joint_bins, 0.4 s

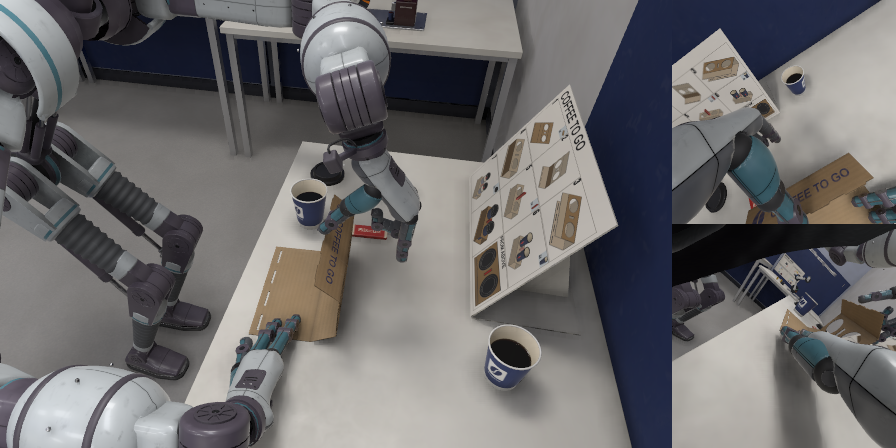R joints 43 55 -2 87 105 -91 -91, 617 -480 760, 14 22 -97, -3 98 22, 35, tips 72 128 92, 38 177 119, 6 190 125. L joints 121 -2 -85 74 71 -91 78, 735 -277 958, -34 -2 -94, -94 -5 34, 83, tips 22 14 152, 22 -126 154, 8 -54 93. Torso joints 372. Camera 792 -825 1521, -14 71 -69, 98 20 0

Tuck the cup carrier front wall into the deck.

127 128 128 127 128 128 127 43 128 128 128 128 128 128 128 128 128 125 128 124 127 127 132 128 179 128 128 128 128 128 128 128 128 128 131
